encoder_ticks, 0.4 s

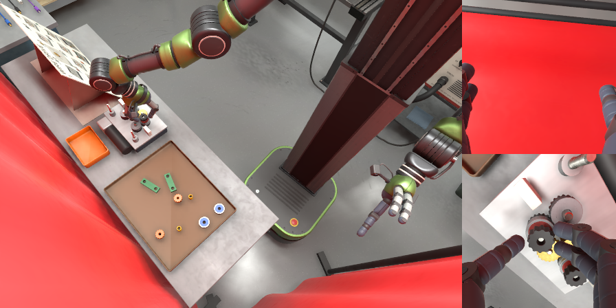R joints 42 38 34 -1 -112 -3, 461 -559 946, 1 1 -100, 78 -63 1, 30, tips 0 -24 145, 12 23 147, -12 23 146. L joints -7 -55 140 -11 -32 13, 360 214 1216, 100 0 7, 7 0 -100, 126, tips 0 75 145, 12 -74 147, -12 -74 147. Torso joints 840. Base. Camera 721 22 1857, -36 -24 -90, -67 74 7
2521,2485,2432,2037,777,2017,30,0,-24,145,12,23,147,-12,23,146,1970,1420,3644,1926,1689,2200,126,0,75,145,12,-74,147,-12,-74,147,840,0,0,2048

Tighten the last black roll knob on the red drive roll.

2448,2382,2609,1678,883,1426,30,0,-24,145,12,22,147,-12,23,146,1970,1419,3644,1926,1690,2200,126,0,75,145,12,-74,147,-12,-74,147,840,0,0,2048
